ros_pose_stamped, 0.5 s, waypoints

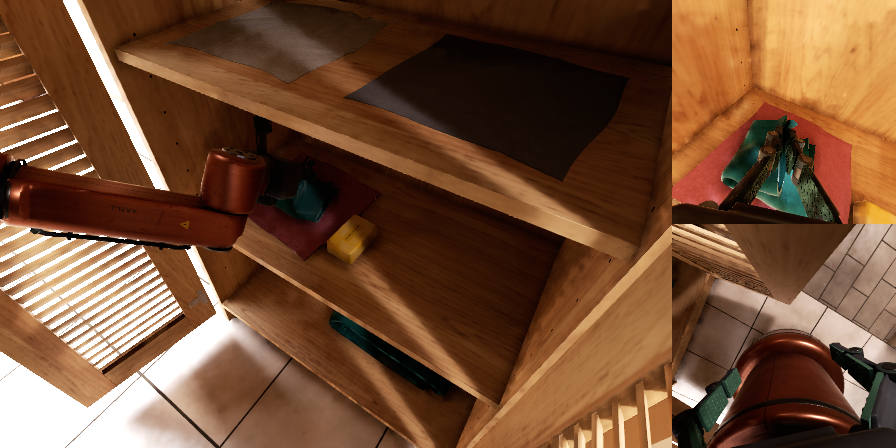R 267 -54 20, 0 0 -100, 0 -100 0, 138. L 366 681 71, 38 73 -57, 86 -50 -8, 7. Camera 346 69 550, 10 68 -73, 99 -17 -2
right_pose: {position: {x: 0.2668, y: -0.0537, z: 0.0202}, orientation: {x: -1.000, y: 0.000, z: 0.002, w: 0.000}}
right_gripper: {position: 0.1380}
left_pose: {position: {x: 0.3664, y: 0.6813, z: 0.0714}, orientation: {x: -0.777, y: -0.425, z: -0.385, w: 0.259}}
left_gripper: {position: 0.0071}

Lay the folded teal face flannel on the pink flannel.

right_pose: {position: {x: 0.2667, y: -0.0538, z: 0.0202}, orientation: {x: -1.000, y: 0.000, z: 0.002, w: 0.001}}
left_pose: {position: {x: 0.3727, y: 0.6767, z: 0.0715}, orientation: {x: -0.780, y: -0.419, z: -0.379, w: 0.269}}
left_gripper: {position: 0.0066}
